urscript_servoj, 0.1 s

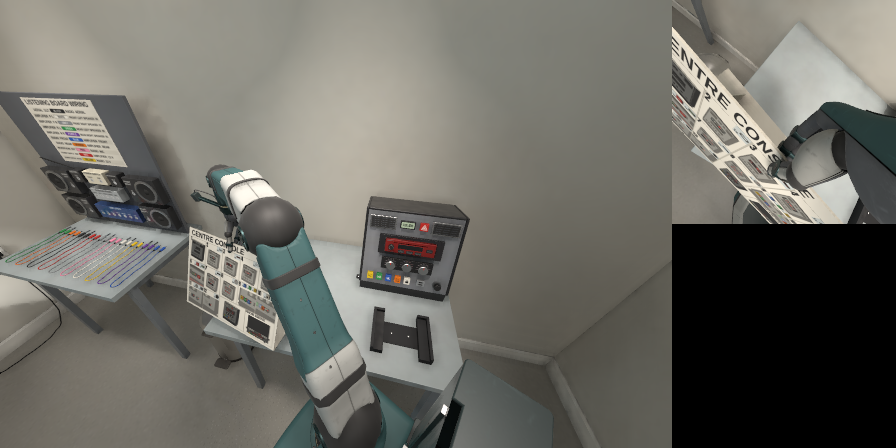R joints 14 31 72 77 55, 606 -95 318, -22 56 -80, 29 -74 -60, 0, tips 16 41 124, 19 53 124, 6 52 125. Torso joints 600. Base. Head -50 36. Camera -3 106 808, 52 -62 -58, -77 -64 0
servoj([0.2378, 0.5353, 1.2623, 1.3394, 0.9604])
rq_move(255)
set_thumb([0.016, 0.041, 0.124])
set_index([0.019, 0.053, 0.124])
set_middle([0.006, 0.052, 0.125])
set_torso([0.600])
set_base([0.000, 0.000, 0.0000])
set_head([-0.8718, 0.6220])

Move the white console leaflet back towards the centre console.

servoj([0.2920, 0.5138, 1.2968, 1.3339, 0.8713])
set_thumb([0.019, 0.069, 0.109])
set_index([0.020, 0.035, 0.116])
set_middle([0.005, 0.040, 0.119])
set_base([0.000, 0.000, 0.0002])
set_head([-0.8741, 0.6220])
